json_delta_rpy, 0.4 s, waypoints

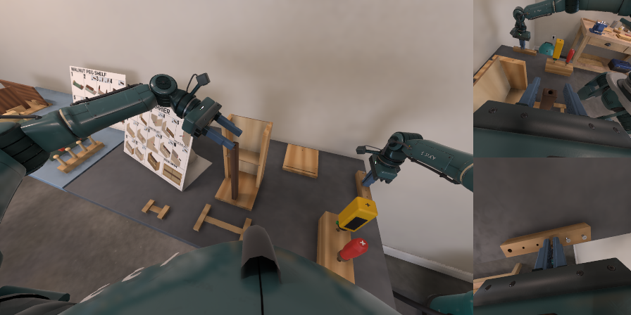R 552 -466 46, 0 0 -100, 97 -26 0, 6. L 454 50 309, -23 -85 -47, -96 27 -1, 46. Base. Head 6 46. Camera 110 8 590, 69 7 -72, 10 -100 0

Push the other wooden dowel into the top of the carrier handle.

{"right": {"position": {"x": -0.3, "y": 0.0, "z": 0.4}, "rotation": {"roll": -0.3, "pitch": 0.3, "yaw": 0.3}, "grip": 0.00}, "left": {"position": {"x": 0.1, "y": 0.0, "z": -0.4}, "rotation": {"roll": 0.2, "pitch": -0.2, "yaw": 0.1}, "grip": 0.09}, "base": {"forward": -0.1, "left": 0.0, "turn_left": 0.0}, "head": {"pan": -0.8, "tilt": -0.2}}
